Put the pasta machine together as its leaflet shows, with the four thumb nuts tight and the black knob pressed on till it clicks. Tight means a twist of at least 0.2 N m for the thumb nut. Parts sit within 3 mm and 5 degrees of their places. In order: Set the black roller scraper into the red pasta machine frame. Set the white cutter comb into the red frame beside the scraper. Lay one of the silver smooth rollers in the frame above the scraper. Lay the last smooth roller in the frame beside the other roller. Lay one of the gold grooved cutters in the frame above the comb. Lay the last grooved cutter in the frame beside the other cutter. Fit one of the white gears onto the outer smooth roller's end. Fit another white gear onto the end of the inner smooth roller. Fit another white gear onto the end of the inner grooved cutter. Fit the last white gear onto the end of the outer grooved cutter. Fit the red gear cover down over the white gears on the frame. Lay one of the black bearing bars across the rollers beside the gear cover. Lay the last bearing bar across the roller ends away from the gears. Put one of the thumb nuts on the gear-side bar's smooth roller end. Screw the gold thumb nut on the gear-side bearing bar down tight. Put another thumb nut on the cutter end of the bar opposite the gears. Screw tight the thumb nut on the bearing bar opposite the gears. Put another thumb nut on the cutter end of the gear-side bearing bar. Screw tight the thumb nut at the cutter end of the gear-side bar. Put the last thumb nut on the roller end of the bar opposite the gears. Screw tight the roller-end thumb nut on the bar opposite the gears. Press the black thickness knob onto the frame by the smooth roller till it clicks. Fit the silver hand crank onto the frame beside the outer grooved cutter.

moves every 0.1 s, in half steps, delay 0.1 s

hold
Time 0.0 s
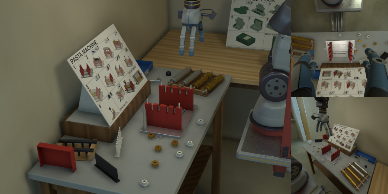C527 R536658658501600500466500406126t518426647i518574647m482574647r482426647e628584637

E500491
E500471
E499451
E499446
E499460
hold
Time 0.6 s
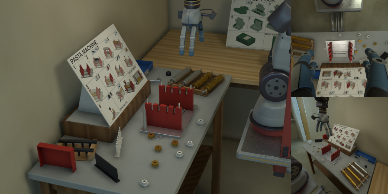C527 R536658658501600500466500406126t518426647i518574647m482574647r482426647e628584637

hold
hold
hold
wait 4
R500498500e502510499
Re503518501
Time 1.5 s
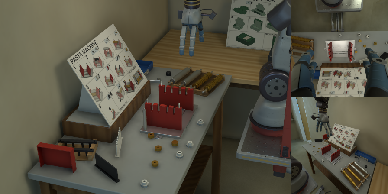C527 R536658658501600500466500406126t518426647i518574647m482574647r482426647e628585637

Re503526501
Re503530501
Re503534501
Re503538501
R500498500e501540502
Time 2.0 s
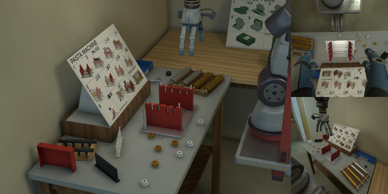C527 R536658658501600500466500406126t518426647i518574647m482574647r482426647e628591637

Re498542501
Re498542501
Re497542502
Re497542502
Re494542501
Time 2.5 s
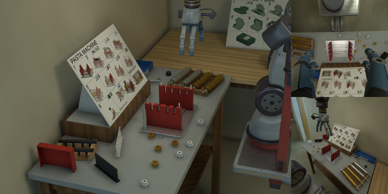C527 R536657658501600500466500406126t518426647i518574647m482574647r482426647e628602638

Re494542501
R500502500e494540501
Re494534501
Re494526501
Re496520500
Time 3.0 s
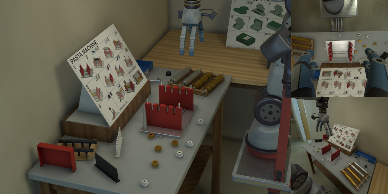C527 R536658658501600500466500406126t518426647i518574647m482574647r482426647e627612638

R500502500
hold
hold
hold
hold
R488510486500502500500t500502500i500499500m500499500r500501500
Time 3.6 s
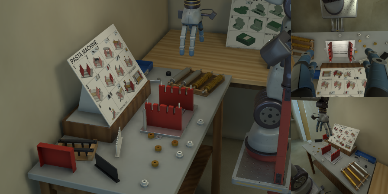C527 R536658658501600500466500406126t518426647i518574647m482574647r482426647e626615638

R471520470500506500500t500505500i500495500m500495500r500505500
R455532454500508500500t500508500i500492500m500492500r500508500
R445540444500510500500t500510500i500490500m500490500r500510500
R436548433498512501500t500510500i500490500m500490500r500510500
R430550427498514501500t500507500i500490500m500490500r500510500
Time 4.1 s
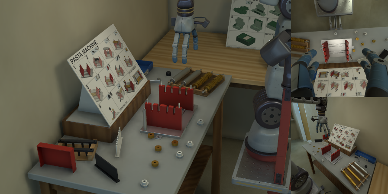C527 R526665647501600500460501408110t518437647i518563647m482563647r482437647e618614641

R429552425498514501500t500505500i500490500m500490500r500510500
R428552426498514501500t500505500i500489500m500489500r500511500
R428552426498512501500t500506500i500489500m500489500r500511500
R428550426499512503500t500507500i500489500m500489500r500511500
R429552425499514503500t500508500i500489500m500489500r500511500
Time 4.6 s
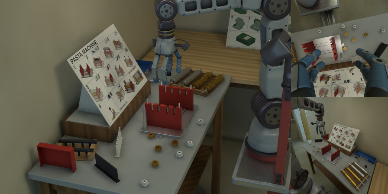C527 R508678628501600500449501414084t518447647i518547647m482547647r482453647e599614640

R429552425498514501500t500508500i500489500m500489500r500511500
R428552426498514501500t500508500i500489500m500489500r500511500
R428550426498514501500t500509500i500489500m500489500r500511500
R428550426498514501500t500509500i500489500m500489500r500512500
R428552426498512501500t500509500i500488500m500488500r500512500
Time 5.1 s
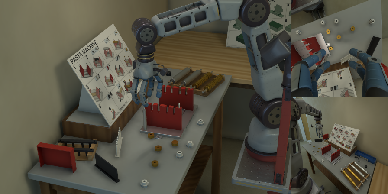C527 R491690611501600500440501420057t518459647i518532647m482532647r482468647e582618634

R429552428499512503500t500510499i500494499m500494499r500506499
R430552427499514503500t500510499i500494499m500494499r500506499
R429552425499514503500t500511500r500503500
R428552426498514501500t500501500i500496499m500496499r500504499
R428552426498514501500t500509497i500483494m500483494r500517494
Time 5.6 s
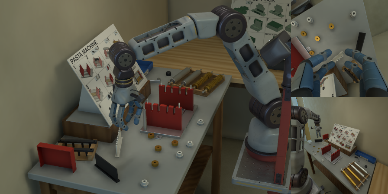C527 R471705590500600500430501429028t518476647i518520646m482520646r482480647e556631621

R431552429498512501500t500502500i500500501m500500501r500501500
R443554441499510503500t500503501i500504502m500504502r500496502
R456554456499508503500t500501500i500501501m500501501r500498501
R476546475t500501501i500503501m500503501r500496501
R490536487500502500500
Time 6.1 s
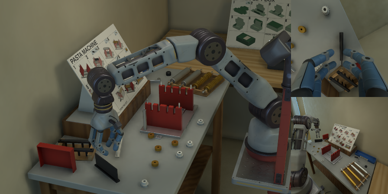C527 R456719575500600500423500436019t518480646i518516646m482516646r482484646e542644612

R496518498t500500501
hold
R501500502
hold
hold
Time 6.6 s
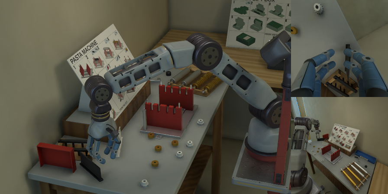C527 R455722574500600500423500436022t518480647i518519647m482519647r482481646e541645611

R484500505
R467500510500502500500
R450502517
R445500518498502501500
R452500514
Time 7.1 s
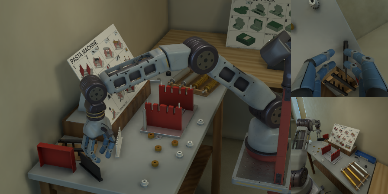C527 R449722576500600500422500437022t518480647i518519647m482519647r482481646e536650611

R468500509
R484500505
hold
hold
hold
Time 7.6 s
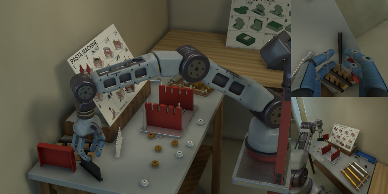C527 R442722578500600500422500437022t518480647i518519647m482519647r482481646e531656612

R497510499
R496520500500502500500
R494530501
R494534501
R496538500
R498534501
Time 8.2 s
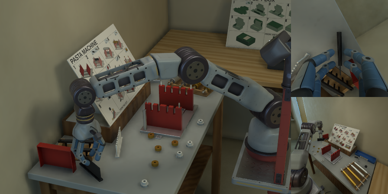C527 R441728578500600500421500438022t518480647i518519647m482519647r482481646e529658611

R500526500
R500518500
R500508500
hold
R500500500
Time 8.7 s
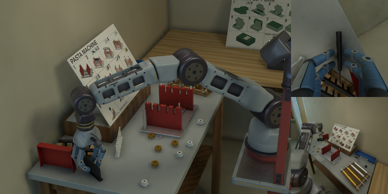C527 R441734578500600500421500438022t518480647i518519647m482519647r482481646e529659611

hold
Rt500503500i500498500m500498500r500501500
Rt500506500i500495500m500495500r500505500
Rt500506500i500494500m500494500
Rt500506500i500494500m500494500r500505500
Rt500506500i500494500m500494500r500505500
Rt500506500i500494500m500494500r500505500
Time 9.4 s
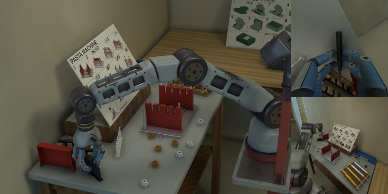C527 R441734578500600500421500438008t518488647i518512647m482512647r482486647e529659611

Rt500506500i500494500m500494500r500505500
Rt500503500i500494500m500494500r500505500
R500498500t500501499i500499499m500499499r500505500
R501482502t500506497i500494497m500494497r500504498
R506460506500502500500t500511495i500486493m500487493r500511494
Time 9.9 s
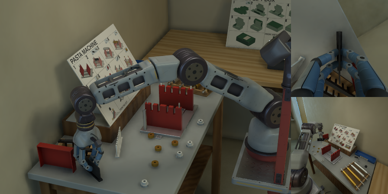C527 R441733578500600500421500438001t518492648i518509648m482509648r482491647e529658611

R513434518501508502500t500515493i500479490m500479490r500517491
R522420531499514503500t500515492i500477488m500479489r500519490
R535412545499520503500
R543414554498524504500t500515493i500478489m500480490
R547418561499526505500
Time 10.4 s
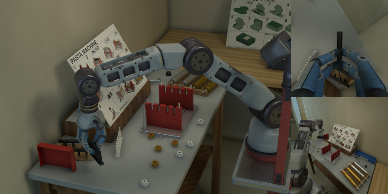C527 R445717584498600499416498446000t518494647i518508647m482507646r482492646e536649616

R550422566499526505500
R554430570499526503500
R558440577499526503500
R561454582498526504500
R565462585499526505500
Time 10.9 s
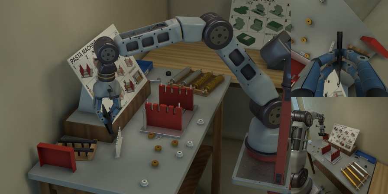C527 R458698602493600499406493467000t518494647i518508647m482506646r482492646e554631627

R566472587500526504500
R567478588499526503500
R566482591499526503500
R568482590499526505500
R568486590499526505500
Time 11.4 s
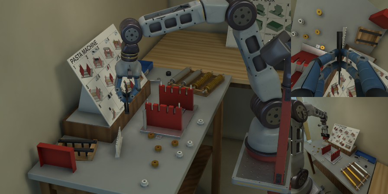C527 R477691627488599500401488492000t518494647i518508647m482506646r482492646e581618639

R568492590499526503500
R568504590499528503500
R568514590500528504500
R566526587500526504500
R561536582500526504500
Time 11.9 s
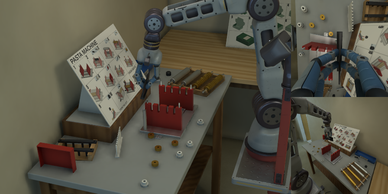C527 R495691650484599501403484517000t518494647i518508647m482506646r482492646e600614643

R555540572499524503500
R546538559499520503500
R532530544499514503500
R521520529501508502500
R511510515
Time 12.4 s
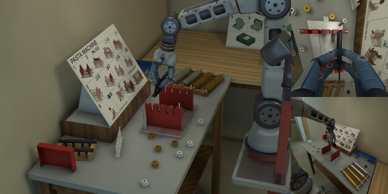C527 R507700666481598503408481533000t518494647i518508647m482506646r482492646e607613642

R505504504500502500500
R500500500
hold
R499500498502500499500
R500500500
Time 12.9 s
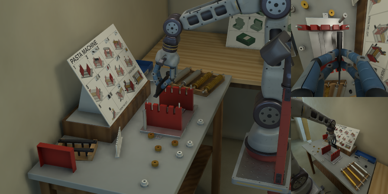C527 R508701667481598503408481535000t518494647i518508647m482506646r482492646e608613642

R500510500500498500500
R502530499501494502500
R501554497501494502500
R501576497501496502500
R500586500
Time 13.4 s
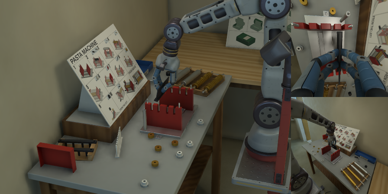C527 R508707667480598504407480532000t518494647i518508647m482506646r482492646e606613643

R500584500
R500568500
R502550499
R502530499
hold
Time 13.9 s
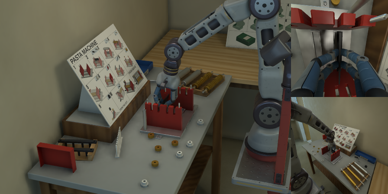C527 R508727667480598504407480531000t518494647i518508647m482506646r482492646e597614645

hold
hold
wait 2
R499502503
hold
R501506502
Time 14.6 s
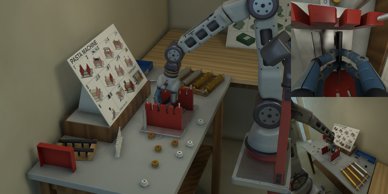C527 R508728667480598504407480531000t518494647i518508647m482506646r482492646e597614645

R502506499
R504506500
R505504501499500498500
R504504502500500493500
R498504501500500488500
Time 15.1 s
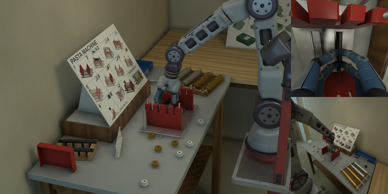C527 R508729667480598504407480531000t518494647i518508647m482506646r482492646e597614645

R494506501499500482500
R491506501494500478500
R489508502493500481500
R492508502494500485500
R494506501
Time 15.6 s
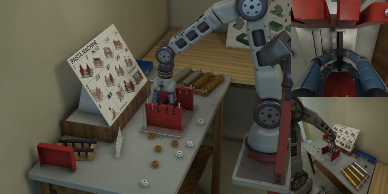C527 R507731667495600501405495531000t519494647i518508647m482507647r482492646e587616647

R498504501500500496500
Rm500481491
hold
R500500500
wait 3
Rt500514493i500479489m500482491r500518491
Rt500507497i500489495m500491496r500509496
Rt500499500i500499500m500499500r500501500
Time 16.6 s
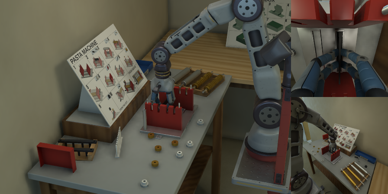C527 R507731667499600500405499531001t519492647i518509648m482508647r482491647e585617648

Ri500501500m500501500r500499500
hold
Rt500500499i500501499m500501499r500500499
Rt500499500i500501500m500501500r500499500
Rt500494500i500505500m500506500r500495500
Rt500490500i500508500m500509500r500490500
Rt500491499i500508499m500509499r500490500
Rm500506500
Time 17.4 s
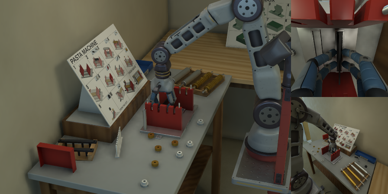C527 R507731667499600500405499531015t519484647i518515647m482515647r482484646e585617648

Rt500498500r500498500
Ri500501500r500501500
R500490500
R500472500
R496448498
R494428494500498500500
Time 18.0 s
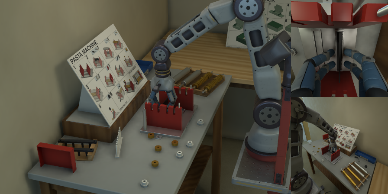C527 R507728667499600500405499531022t519481647i518519646m482519647r482481646e586616648

R487414485500496500500
R480408473500494500500
R466414457500492500500
R458422448499492498500
R450446437499490498500
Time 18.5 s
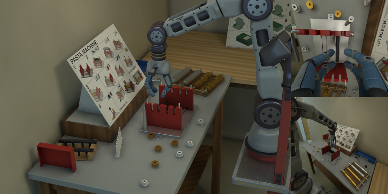C527 R502707662499600500404499527022t519481647i518519646m482519647r482481646e592615645

R441470426500488500500
R435496420500490500500
R435514420500490500500
R436528421498490501500
R439536422498490501500
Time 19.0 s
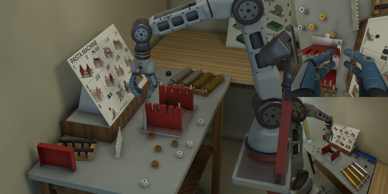C527 R486701641500600501402500517022t519481647i518519646m482519647r482481646e577619641

R438540425500490500500
R438540425500490500500
R440540424498492501500
R440540424498492501500
R447542432500492500500
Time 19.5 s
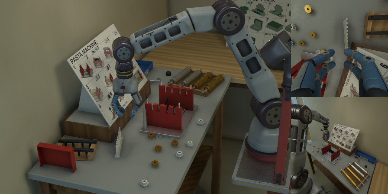C527 R470711621500600500400500509022t519481647i518519646m482519647r482481646e559627633

R457546446500492500500
R474544467
R487538485
R495524496
hold
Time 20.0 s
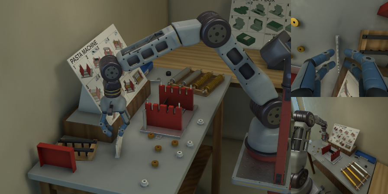C527 R462722611500600501400500505022t519481647i518519646m482519647r482481646e550633629

hold
hold
R501502502
R504508502
R506516503
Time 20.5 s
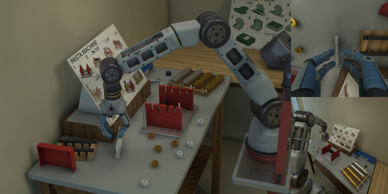C527 R462723611500600500400500505022t519481647i518519646m482519647r482481646e551633629

R509528504500498500500
R507534505
R505536504
R501534502
R503528501
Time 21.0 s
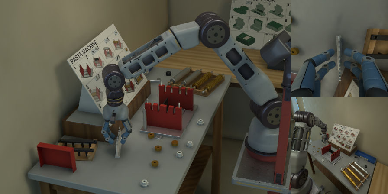C527 R464731612500600500400500504022t519481647i518519646m482519647r482481646e550633629

R500516500
R500506500
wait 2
R500500500t500502500i500499500m500498500r500501500
Rt500505500i500496500m500495500r500504500
Rt500505500m500495500
